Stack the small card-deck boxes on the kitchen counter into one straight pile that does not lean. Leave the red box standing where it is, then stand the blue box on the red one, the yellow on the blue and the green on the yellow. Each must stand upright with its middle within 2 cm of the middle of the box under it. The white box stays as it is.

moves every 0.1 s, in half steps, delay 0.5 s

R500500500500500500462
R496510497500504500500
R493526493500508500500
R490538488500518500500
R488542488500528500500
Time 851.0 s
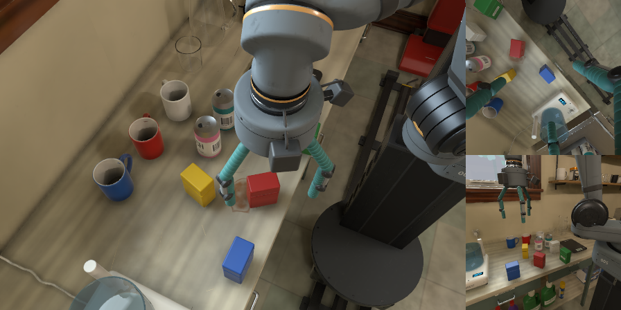C559 R507628319500600500591500458128e563545334

R488540488500534500500
R492538489500536502500
R492538489500536502500
R488536488500536502500
R486536488500536500500
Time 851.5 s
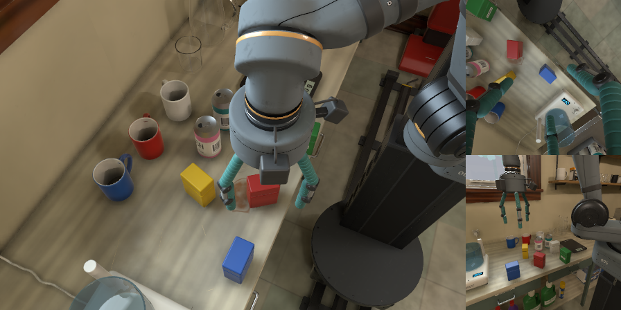C559 R505637316501600500582500443095e560547331

R485536492500534500500
R485536490500534502500
R488536488500536502500
R490536488500536502500
R489538490500534502500
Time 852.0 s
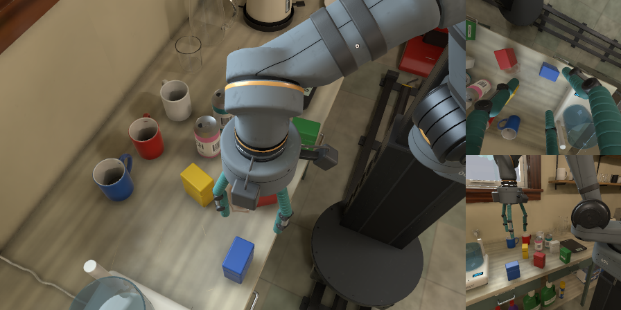C559 R501648313501600500557500418090e554549327

R490540488500534502500
R489540490500536502500
R491538491500536500500
R491538491500534500500
R489538490500534502500
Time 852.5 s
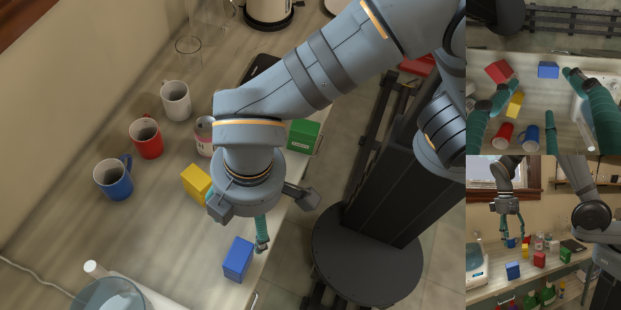C559 R498658310500600500526500403090e547553323

R491538491500536502500
R491538491500536502500
R491538493500534500500
R493540495500534500500
R495544495500534502500
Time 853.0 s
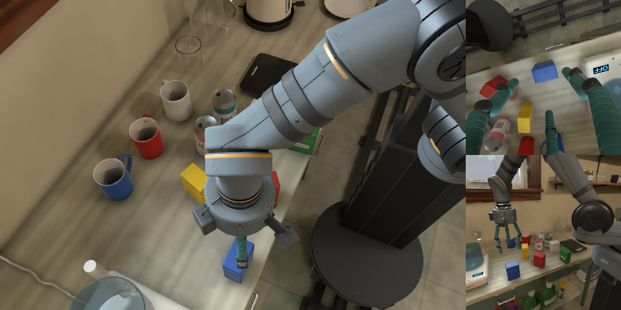C559 R496668308500600500495500400090e541558319

R499546494500526502500
R499542496500512502500
R499528496500504502500
R500512500
hold
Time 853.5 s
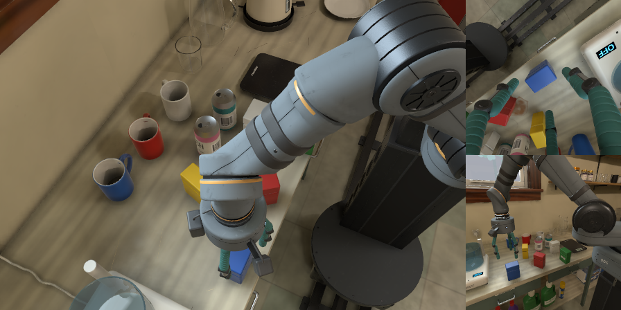C559 R494680306501600500462500408090e534565315

hold
R500502500
R498514498
R500528498
R500542498
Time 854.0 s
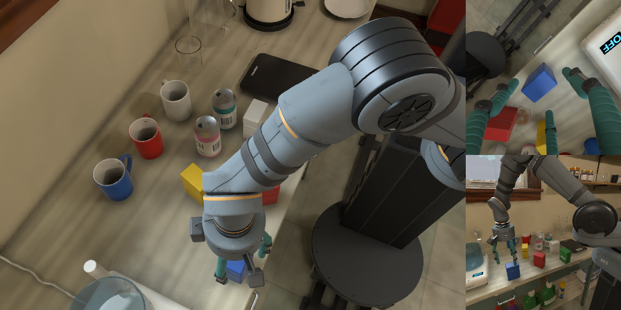C559 R494686305500600500456500410090e532568314

R500550498
R500546500
R502536500500498500488
R500528498
R500524498
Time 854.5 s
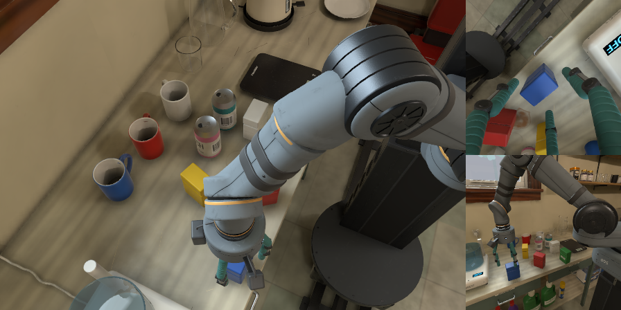C559 R493694305500600500456500410090e529572313

R500514498
hold
R500500500
R500500500500500500474
hold
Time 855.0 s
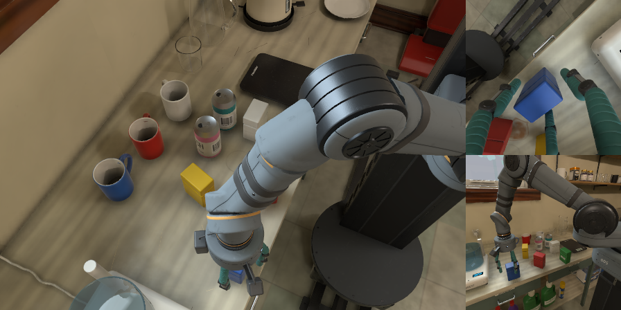C559 R494703305500600500457500410078e525579312

hold
hold
hold
hold
R500498500
R500486500
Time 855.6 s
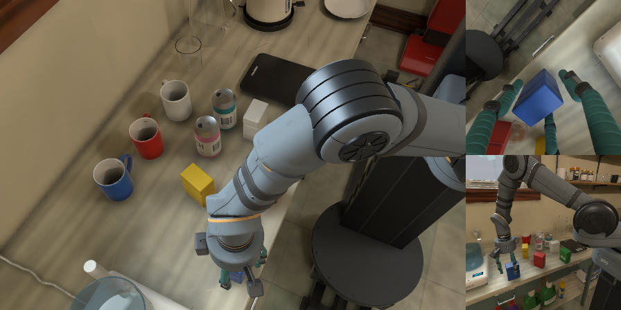C559 R494703304500600500457500410069e525579311

R498472500
R500464500
R500466500
R500480500500500500500
hold
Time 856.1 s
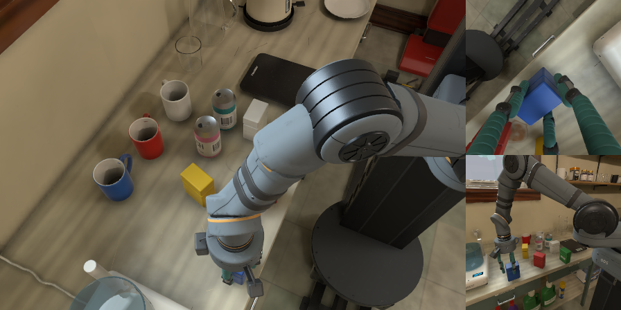C559 R494702304500600500457500410055e525578312

hold
R501482506500504500500
R504460515500508500500
R510446530500520500500
R514442540500530500500
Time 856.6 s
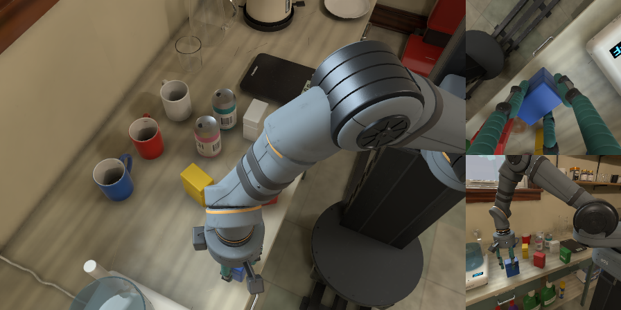C559 R494695304500600500457500410055e528574312

R513446548500534500500
R512452554500536498500
R514456557500536498500
R518460559500536498500
R520462561500536498500
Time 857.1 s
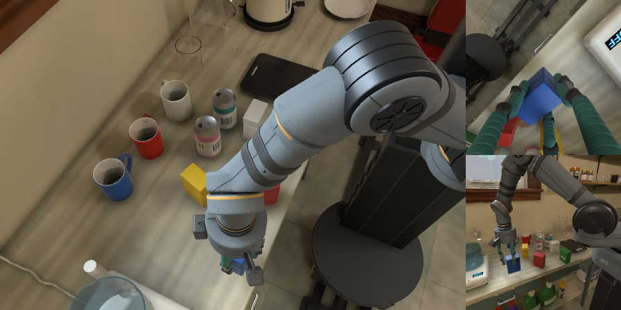C559 R495685310499600500444500417055e534566317

R517462563502536498500
R517468565502536500500
R519476567500536500500
R520486570500536498500
R520498570500534498500
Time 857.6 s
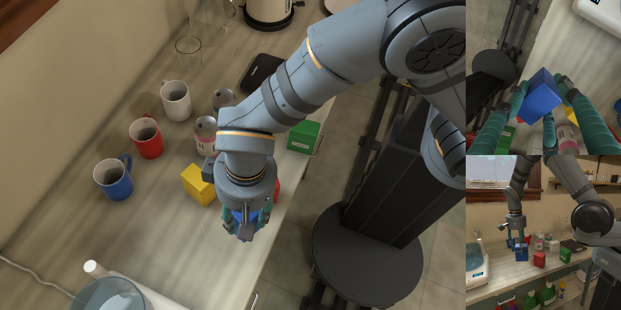C559 R500672326500600499419499441055e542557327

R518518561502528498500
R515534549502522498500
R509538525
R505536507500502500500
R502530498
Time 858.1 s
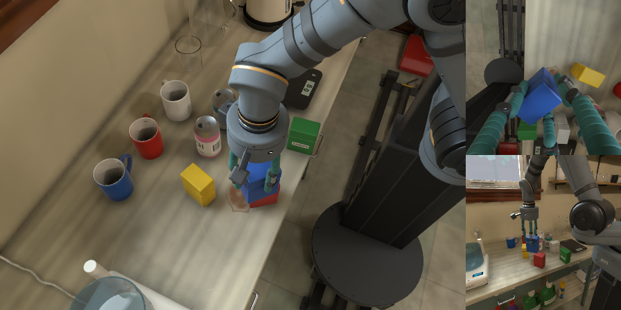C559 R505667345499600499404499472055e548553337

R500522498
R500512500
hold
hold
R498500500500500500523
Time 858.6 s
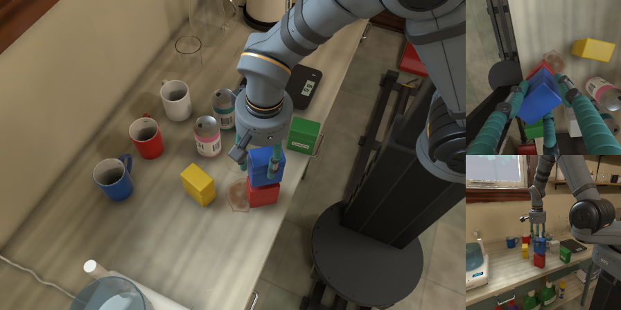C559 R507676352500600499402500482055e542557341

hold
hold
hold
hold
hold
